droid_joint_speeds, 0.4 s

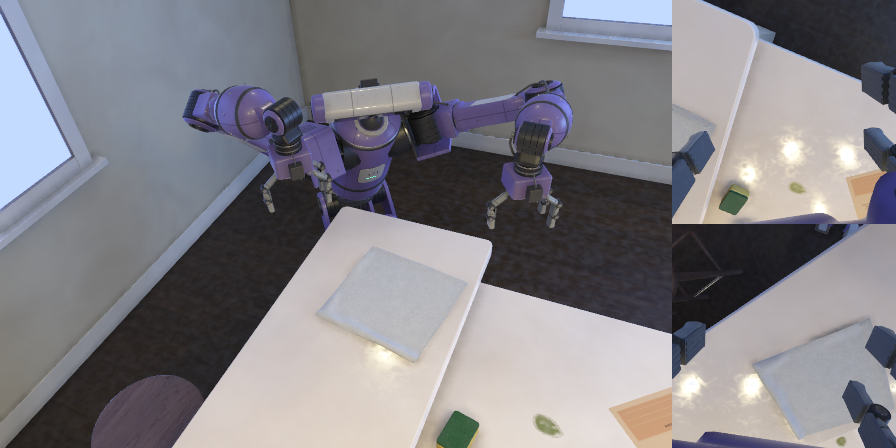R joints 49 135 8 108 -40 101 -148, 382 -304 226, 0 0 -100, 0 100 0, 128. L joints 136 75 -81 89 -67 103 -145, 594 198 139, 0 -2 -100, 19 98 -2, 128. Torso joints 415. Camera 1471 -482 1111, -73 18 -66, 32 94 -10

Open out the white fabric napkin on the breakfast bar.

[0.00, 0.00, 0.00, 0.00, 0.00, 0.00, 0.00, 0.00, 0.00, -0.01, 0.00, -0.01, -0.03, 0.03, -0.05, 0.00, 0.000]
